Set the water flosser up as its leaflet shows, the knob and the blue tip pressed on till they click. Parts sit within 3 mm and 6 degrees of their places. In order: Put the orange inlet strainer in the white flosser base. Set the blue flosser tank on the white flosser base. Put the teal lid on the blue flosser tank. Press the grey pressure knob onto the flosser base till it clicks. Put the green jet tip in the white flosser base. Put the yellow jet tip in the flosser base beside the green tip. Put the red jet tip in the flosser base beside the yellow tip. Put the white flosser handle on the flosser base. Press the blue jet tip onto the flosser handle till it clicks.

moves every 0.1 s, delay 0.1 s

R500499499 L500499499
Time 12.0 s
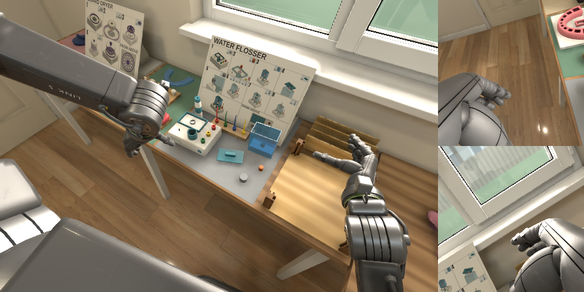C553 R562596323463526589592494540080t513490603i518589604m503589605r489590602l476588586e563625211 L456609336528593522595475484081t513510603i518411604m503411605r489410602l476412586e405523314

B503503505
B509513517
R499500500 B518525534
B525536548
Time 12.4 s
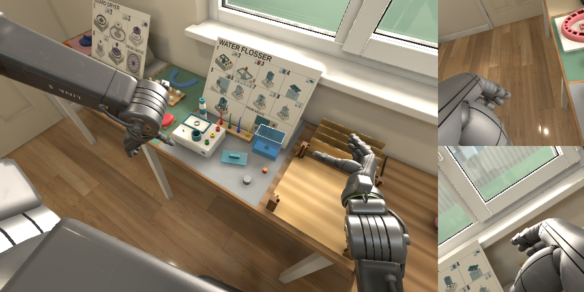C553 R561596324463525589592494540080t513490603i518589604m503589605r489590602l476588586e561626213 L455608337528593523596476484081t513510603i518411604m503411605r489410602l476412586e403523316

B530544559
R497500503 B533549565
B533550566
B531546561
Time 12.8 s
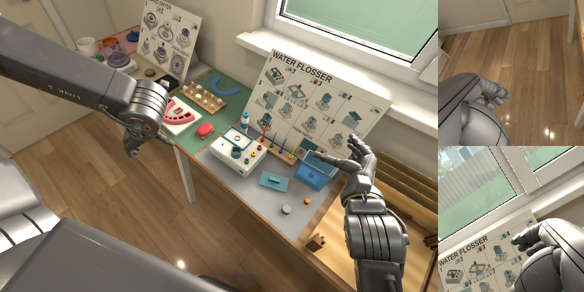C553 R562596323463526589592494540080t513490603i518589604m503589605r489590602l476588586e563625210 L456609336528593522595475484081t513510603i518411604m503411605r489410602l476412586e404523313

B526538551
B519528538
B511516521
hold
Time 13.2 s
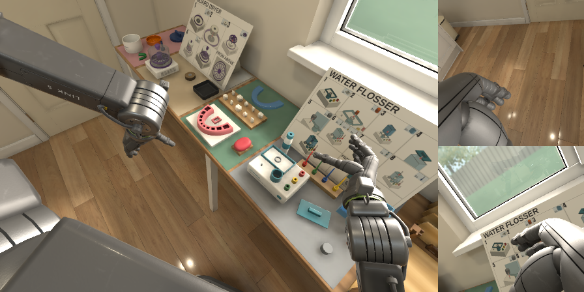C553 R562596322463526589592494540080t513490603i518589604m503589605r489590602l476588586e565625207 L456609335529593522595474484081t513510603i518411604m503411605r489410602l476412586e407523312

hold
hold
hold
hold
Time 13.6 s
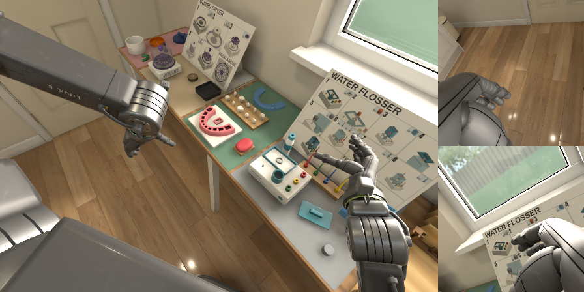C553 R562596323463526589592494540080t513490603i518589604m503589605r489590602l476588586e562625211 L456608336528593522596475484081t513510603i518411604m503411605r489410602l476412586e404523315

hold
hold
hold
hold
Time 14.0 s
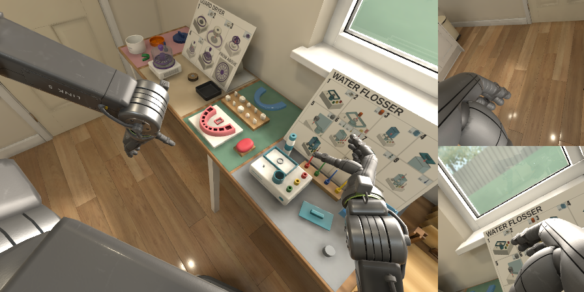C553 R562596323463526589592494540080t513490603i518589604m503589605r489590602l476588586e563625210 L456609336528593522595475484081t513510603i518411604m503411605r489410602l476412586e405523314

hold
L500500499
hold
hold
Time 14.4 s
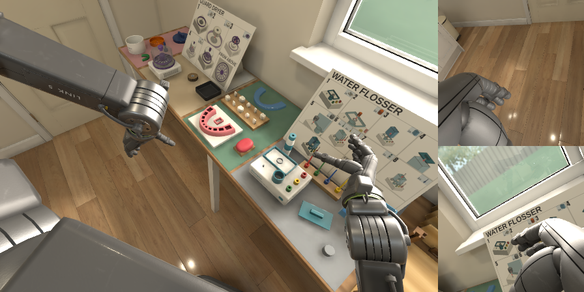C553 R562596323463526589592494540080t513490603i518589604m503589605r489590602l476588586e563625211 L456609336528593522595475484081t513510603i518411604m503411605r489410602l476412586e405523314

hold
Ri499500500m500494500r500499500
Ri497500500m500472495r500483501l501493503
Ri496500500m501453477r501456489l503469505
Ri496500500m502456463r502447464l506449489
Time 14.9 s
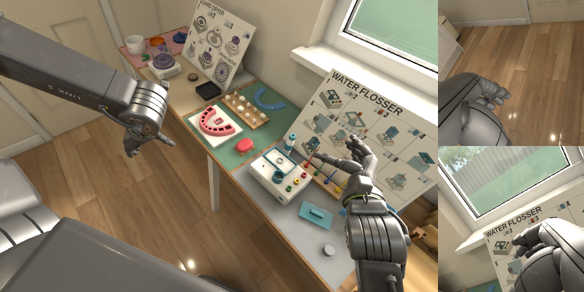C553 R562596323463526589592494540073t513490603i515589604m503561599r490570602l477577590e563625211 L456609336528593522595475484081t513510603i518411604m503411605r489410602l476412586e405523314

Rm502475466r502464455l505454465
Rr501486468l504476460
Rm500498493l501496475
Rm500500495r500500498l500501491
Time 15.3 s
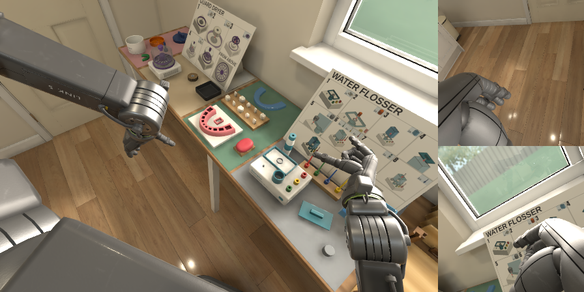C553 R562596323463526589592494540060t513489603i513588604m505536566r491533560l482532555e563625211 L456609336528593522595475484081t513510603i518411604m503411605r489410602l476412586e405523314

Rm500500497r500500498l500501498
R502503498498499499500l500500499
R507512497494498497500r500500498e507498496
R514525494489495494500r500500498e514496491
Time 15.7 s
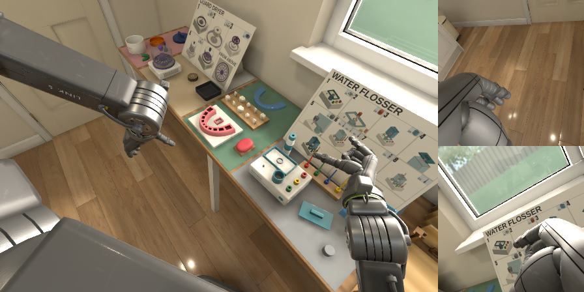C553 R562597323462528588591494541060t513489603i513588604m505536563r491533557l482533551e564625210 L456609336528593522595475484081t513510603i518411604m503411605r489410602l476412586e405523314

R523538489482492491500e521492485
R531547482477487488500e530488479
R539551474473483486500e537483476
R544548466473479485500e543478473
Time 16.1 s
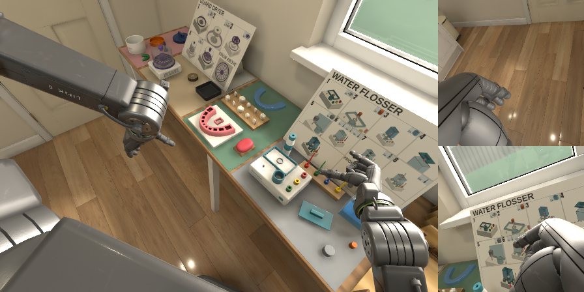C553 R569610320458548577586494550060t513489603i513588604m505536563r491533556l482533550e569623206 L456609336528593522595475484081t513510603i518411604m503411605r489410602l476412586e405523314

R546539460474475485500e546473473
R546526457477473487500e546468474
R543511457482471488500e544465477
R538497460487471490500e541464480
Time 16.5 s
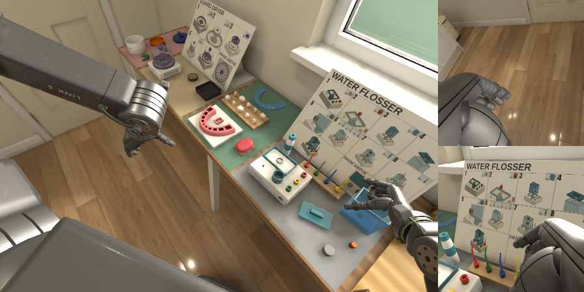C553 R585623305450575544566500575060t513489603i513588604m505536563r491533556l482533550e586613195 L456609336528593522595475484081t513510603i518411604m503411605r489410602l476412586e404523314

R532487464492472492500e537465483
R525480471496475494500e531469487
R518479478499480496500e524474491
R511483486501486498500
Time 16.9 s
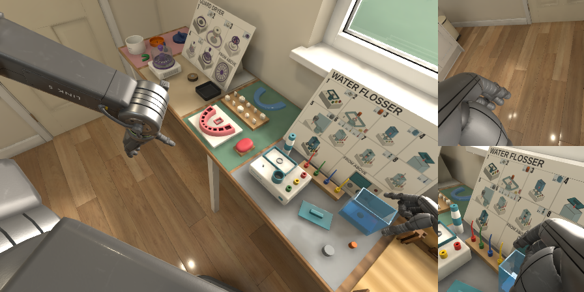C553 R593620295447581525544501590060t513489603i513588604m505536563r491533556l482533550e594604191 L456609336528593522595475484081t513510603i518411604m503411605r489410602l476412586e404523314

R505489492501492499500
hold
hold
hold
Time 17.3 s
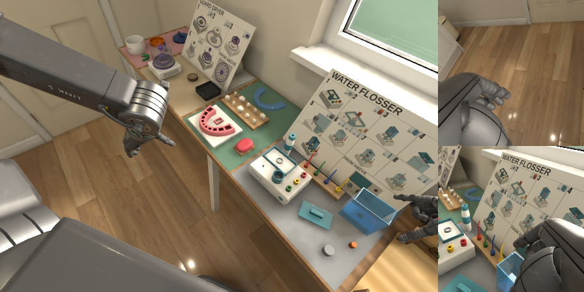C553 R596616292446582521536500593060t513489603i513588604m505536563r491533556l482533550e598600189 L456609336528593522595475484081t513510603i518411604m503411605r489410602l476412586e404523314

hold
hold
hold
R499499498
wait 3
R501509495t500501500i500499500
R502520490t500506501i500493501
